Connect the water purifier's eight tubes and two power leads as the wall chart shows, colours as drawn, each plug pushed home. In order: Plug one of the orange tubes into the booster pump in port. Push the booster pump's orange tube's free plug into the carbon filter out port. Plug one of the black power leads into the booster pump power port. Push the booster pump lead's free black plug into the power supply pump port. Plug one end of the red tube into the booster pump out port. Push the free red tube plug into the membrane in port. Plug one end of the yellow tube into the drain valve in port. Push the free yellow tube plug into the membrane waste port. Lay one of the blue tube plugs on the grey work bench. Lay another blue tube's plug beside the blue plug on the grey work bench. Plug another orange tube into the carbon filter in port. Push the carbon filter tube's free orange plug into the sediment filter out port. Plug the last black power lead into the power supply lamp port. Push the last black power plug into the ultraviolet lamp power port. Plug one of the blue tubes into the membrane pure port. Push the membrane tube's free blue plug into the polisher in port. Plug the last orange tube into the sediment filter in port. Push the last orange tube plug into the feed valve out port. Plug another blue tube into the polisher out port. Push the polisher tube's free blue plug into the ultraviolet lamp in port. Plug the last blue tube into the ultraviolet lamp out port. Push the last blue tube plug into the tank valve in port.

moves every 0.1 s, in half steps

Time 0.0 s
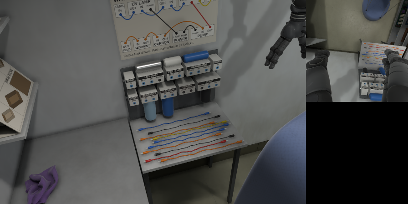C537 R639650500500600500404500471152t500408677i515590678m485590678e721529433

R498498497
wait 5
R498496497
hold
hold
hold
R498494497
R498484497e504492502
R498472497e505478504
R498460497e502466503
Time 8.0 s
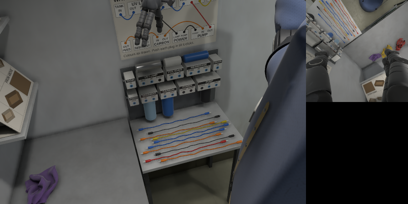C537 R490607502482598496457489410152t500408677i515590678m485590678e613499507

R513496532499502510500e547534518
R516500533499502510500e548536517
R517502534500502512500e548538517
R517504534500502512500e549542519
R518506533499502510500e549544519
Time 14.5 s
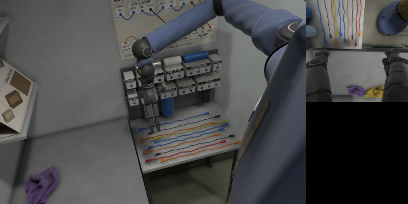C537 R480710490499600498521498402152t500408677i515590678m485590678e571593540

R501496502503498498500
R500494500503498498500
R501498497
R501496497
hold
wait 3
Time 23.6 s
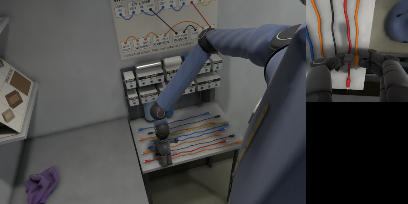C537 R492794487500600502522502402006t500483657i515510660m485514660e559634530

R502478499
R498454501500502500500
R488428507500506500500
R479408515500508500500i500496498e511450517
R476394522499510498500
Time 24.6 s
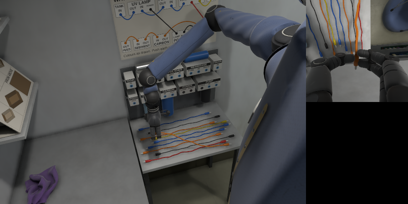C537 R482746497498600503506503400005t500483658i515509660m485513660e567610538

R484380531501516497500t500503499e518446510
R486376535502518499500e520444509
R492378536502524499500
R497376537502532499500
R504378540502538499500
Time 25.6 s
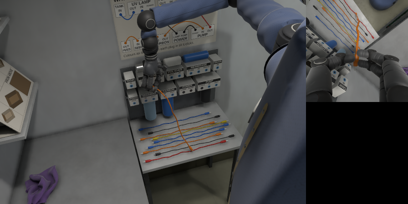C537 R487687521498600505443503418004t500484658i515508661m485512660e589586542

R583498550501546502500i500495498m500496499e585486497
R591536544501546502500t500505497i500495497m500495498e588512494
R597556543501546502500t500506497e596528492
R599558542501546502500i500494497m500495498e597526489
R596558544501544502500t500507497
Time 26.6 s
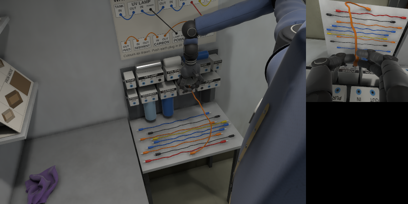C537 R538715548499600507403501475002t500484659i515507660m485512660e638593534

R596556549i500492495m500491496
R597556550t500511493i500491495
R594556550503500501500t500512493
R593554548i500491495m500490495
R590552546t500513493i500491495
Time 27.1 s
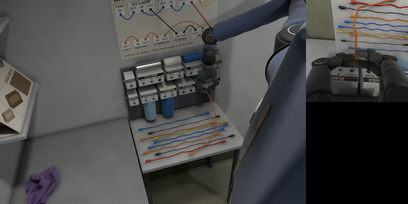C537 R562730561499600508403501476002t500485659i515506660m485512660e655594527

R581548546
R558538548t500514492i500490494m500489494e517504489
R537526548503498501500
R515516543t500515490i500489493m500487493
R503508531
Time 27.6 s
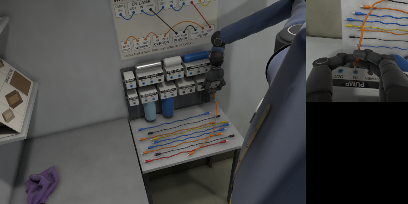C537 R576741575499600508403501475000t500486659i515499656m485513661e658594526

R497500518
Rt500512492i500497499m500487494
Rt500509495i500499501m500490496
Rt500508495i500500501
hold
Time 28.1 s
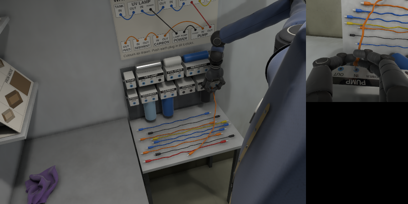C537 R575741577499600509403501475000t500486660i515499658m485513661e657594526

Ri500499499
hold
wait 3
R499496498496496500500
R497498499493494500500
R496498500492492498500
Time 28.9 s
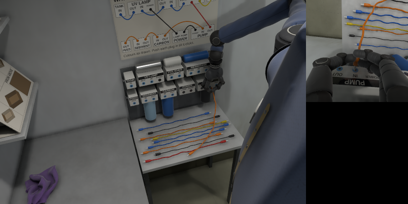C537 R575741577499600505404500472000t500486660i515499657m485513661e656594527

R496496500490492499500
R498496501494496499500
R500498500
R500500500
R499502503
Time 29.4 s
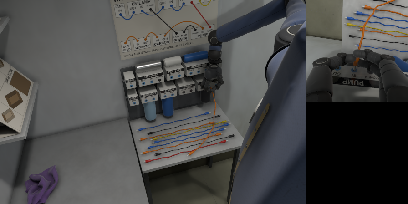C537 R574742578499600502405500469000t500486660i515499657m485513661e653594528

R499500503
R499496503
R499494503
R499494503
R499494503
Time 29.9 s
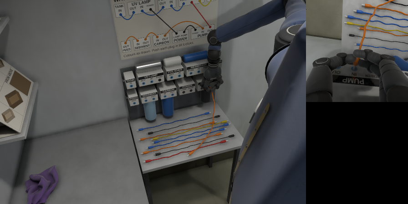C537 R574742579499600502405500469000t500486660i515499657m485513662e652595529

R500496507t500509494m500489495
R499496510t500511493i500497499m500488494
R499494510500500500500t500512492i500496498m500486493
R500494507t500513491i500495497m500485491
Rt500514490i500494496m500484490
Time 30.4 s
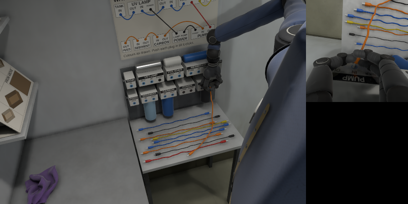C537 R573742581499600501405500469000t500487659i515499657m485513662e650595530

Rm500483490
Rt500515490i500493496m500482490
hold
hold
R505494478
R510486459500498500500
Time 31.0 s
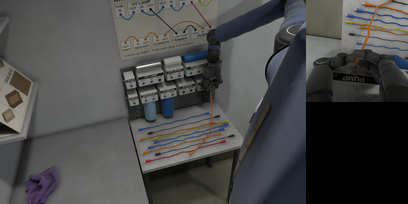C537 R574742580499600502405500469000t500487659i515498657m485513662e651594529

R510458456500492500500t500512492i500496497m500484492
R506426468500482500500t500511493i500497498m500485492
R500402486500466500500i500496498
R493392500499452498500t500513492i500495497m500484491e520500487
R477388498498442497500t500515490i500494496m500483490e507502496
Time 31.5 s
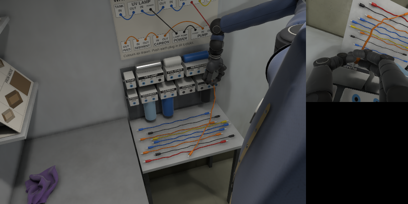C537 R575725574499600502413500451000t500487660i515498658m485513662e663593523

R461390482498434497500m500482490e496502500
R444414455498428497500
R428440434499426498500
R424470420499424498500
R424490413498424497500
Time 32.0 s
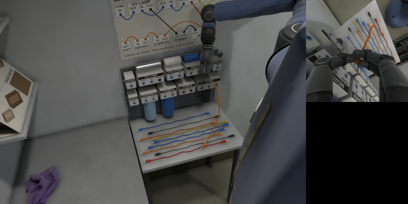C537 R559703561499600502467501406000t500487660i515498658m485513662e659592525

R422500412499424498500
R422506412499428498500
R422508412497432499500
R423510411497438499500
R421512415498446501500
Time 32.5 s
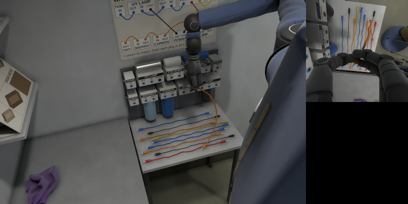C537 R537705538500600501533501405000t500487660i515498658m485513662e641592534

R416518418498456501500e410502530
R415524424500472500500e402500528
R413530429500488500500e399506523
R413540436e394514519
R409548441e389514515
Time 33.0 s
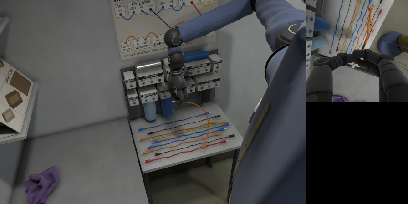C537 R516712520501600501554500416000t500487660i515498658m485513662e612594541

R409550444e386516510
R410548446
R411548447
R412548449
R413550448
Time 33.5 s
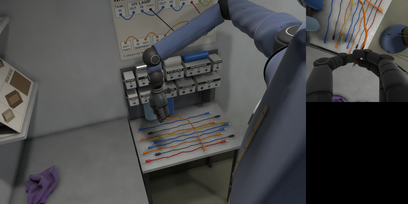C537 R490727505501600500553500415000t500487660i515498658m485513662e578600541

R413548451
R412552453
R411554456e402536471
R408558463e407536468
R409562474e408540463
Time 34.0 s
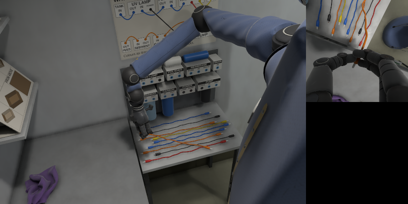C537 R462744492501600500553500415000t500487660i515498658m485513662e549610533

R411566485e416546460
R410568492i500493495m500481489e419544456
R413568500
R417568502
R420568505
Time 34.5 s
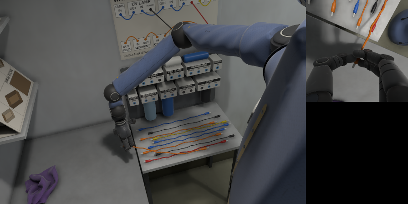C537 R438764491501600500553499415000t500487660i515498658m485513662e525622520

R432564505
R453562504
R477558500
R492544503
R498530501
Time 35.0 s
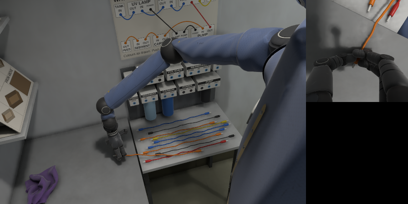C537 R426781491501600500553499415000t500487660i515498658m485513662e514633509

R501512502
Rt500512493i500496497m500484490
hold
Rt500511494i500497498m500485491
hold
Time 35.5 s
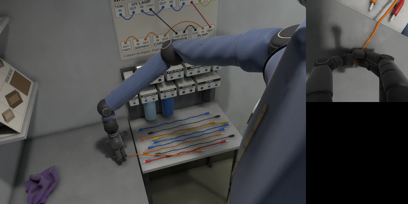C537 R426783491500600500553500415000t500487660i515498658m485512662e514634509

hold
Rt500505497i500498499m500492496
Rt500500499i500500499m500499500
Rt500498500i500502500m500501500
Rt500497500i500503500m500503500
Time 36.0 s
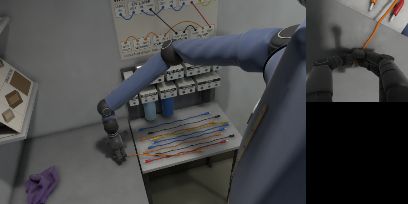C537 R426783491500600500553500415000t500486660i515499657m485513662e514634509

Rt500496500i500504501m500505500
Rt500493500i500511501m500508499
Rt500495499i500513501
Ri500515502m500502499
Ri500517502m500500499
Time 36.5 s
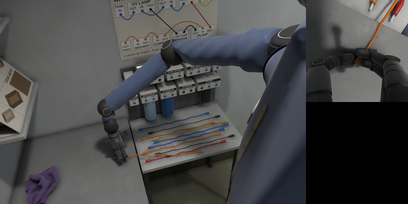C537 R426783492500600500553500415014t500479659i515511658m485521661e514634509

Ri500515502
Ri500512502m500498499
Ri500508502m500498499
R501486497i500504501m500498498
R499466498i500502501m500498498
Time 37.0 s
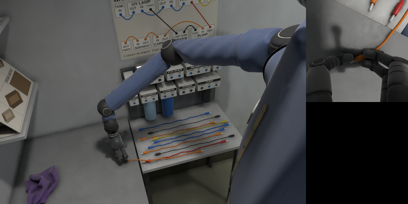C537 R426783491500600500553500415021t500479659i515526660m485520661e514634509

R496454498498508501500i500499501e501478509
R494454494496524500500i500497501m500498499
R493462493494532499500i500496501
R493470493495534496500i500495500m500499500
R492474495496528498500i500496500
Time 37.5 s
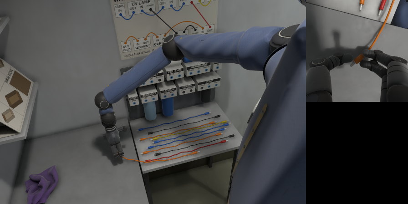C537 R424772491500600497534497406019t500479659i515523661m485518659e516630512

R493478493496522498500i500496499
R499482494497514499500
R500490496500506500500
Rm500501501
hold
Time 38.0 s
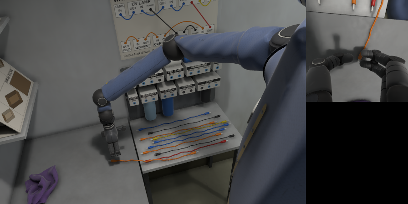C537 R423769490500600495523495403017t500479659i515519660m485518659e516630512

hold
hold
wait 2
R500504493500504500500
R496518486500510500500
R493528478500514500500
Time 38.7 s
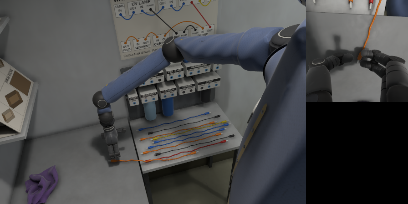C537 R423771489501600495520495402017t500479659i515519660m485519660e516632511

R491530475500518500500
R493532478499518498500
R496534482500516500500
R498532485500510500500
R501528490
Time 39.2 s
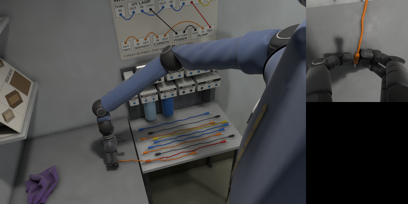C537 R421781484501600494506494400017t500479659i515519660m485519660e513640505

R500516496
R501508497
R502504499501500502500
R502504496
R502502496t500505500i500495500m500495500
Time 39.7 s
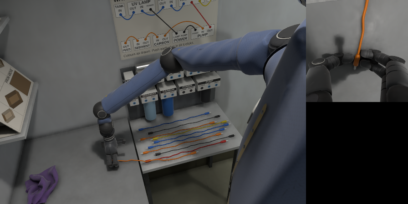C537 R421784484500600494505494400017t500480658i515519660m485519660e512642504

hold
Ri500495500m500495500
Rt500503501i500495500m500495500
R502502496t500498501i500494500m500500499
Ri500494499m500500499
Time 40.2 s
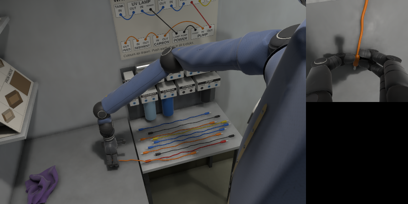C537 R421784484500600495505495400007t500484658i515513661m485514661e512642504

Ri500494499
Ri500494499
Rt500505498i500495497m500495498
Rt500510495i500492495m500491496
R502504499t500515492i500488492m500487493
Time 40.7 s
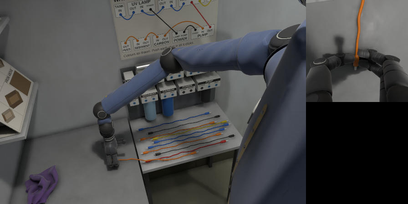C537 R421785483500600494505494400005t500484657i515510660m485514660e512642504

hold
hold
Rm500488494
hold
hold
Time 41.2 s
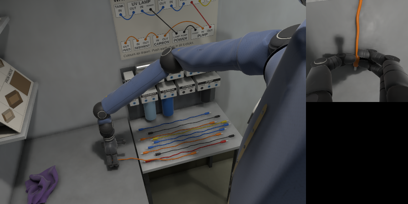C537 R421785483500600494505494400003t500486656i515510660m485514660e512642504

hold
hold
hold
hold
hold
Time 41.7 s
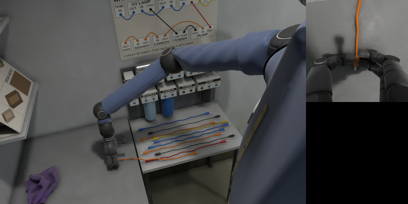C537 R421785483500600494505494400003t500486656i515510660m485514660e512642504

hold
hold
hold
hold
hold
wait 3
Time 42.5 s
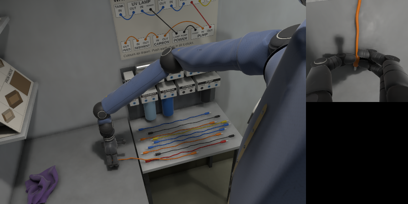C537 R421785483500600494505494400003t500486656i515510660m485514660e512642504

hold
hold
hold
hold
hold
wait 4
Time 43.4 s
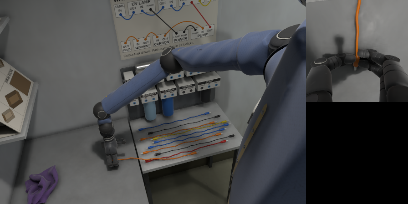C537 R421785483500600494505494400003t500486656i515510660m485514660e512642504

hold
hold
hold
hold
hold
hold
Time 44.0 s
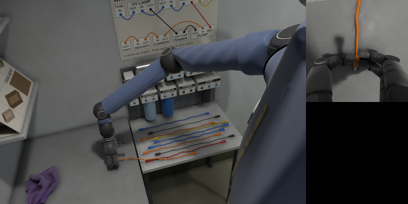C537 R421785483500600494505494400003t500486656i515510660m485514660e512642504

hold
hold
hold
hold
hold
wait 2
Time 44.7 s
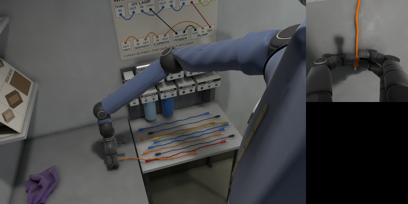C537 R421785483500600494505494400003t500486656i515510660m485514660e512642504

hold
hold
hold
hold
hold
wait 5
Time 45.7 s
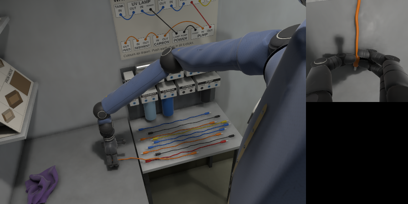C537 R421785483500600494505494400003t500486656i515510660m485514660e512642504

hold
R504480500
R509454499
R517424501500502500500
R530404503
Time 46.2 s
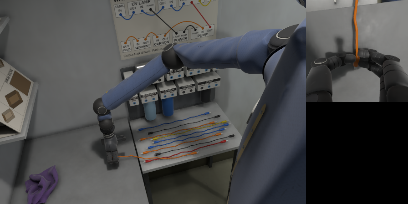C537 R423776484500600495505495400003t500486656i515510660m485514660e516637509

R535390504502504499500
R538382505502506499500e539438547
R535380504
R533380503501504497500
R534382502501506497500
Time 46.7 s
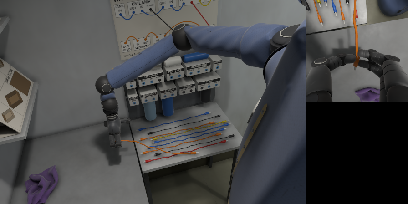C537 R432745485499600496501496400003t500486656i515510660m485514660e528621522

R536382501501506497500
R538380500501506497500e528440525
R538380500501504497500
R537380503501504497500
R539382506501506497500
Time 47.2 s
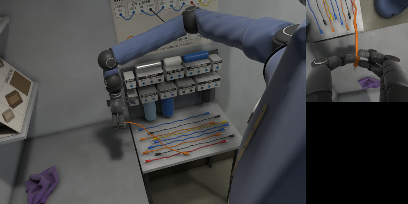C537 R442714487498600498496498400003t500486656i515510660m485514660e540605531

R544386515502510496500e542442521
R551394522502512496500e543426520
R564404535502516496500
R578424550501522497500e584432525
R585454565502526499500e599450526
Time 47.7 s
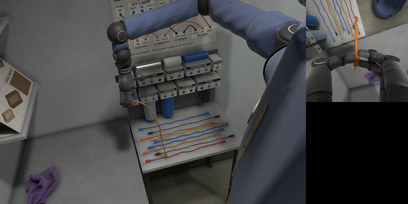C537 R458688496498600500482500402003t500486656i515510660m485514660e557587537

R587480575502530499500e600474520
R585500576502530499500t500511495i500489494m500489494e594472515
R583514569502530499500t500508497i500491496m500491496e589480511
R581524562502532499500t500510496i500490495m500490495e591500509
R584540556502532499500t500509496e589520506
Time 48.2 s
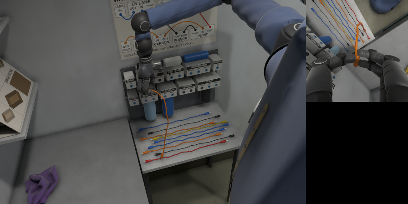C537 R479688514498600502457501410003t500486657i515510661m485514660e584581541

R590548557503532501500m500490495
R594552557503534501500
R595554554503536501500
R593556551504536502500
R592556549504534502500t500510495i500489494m500489495
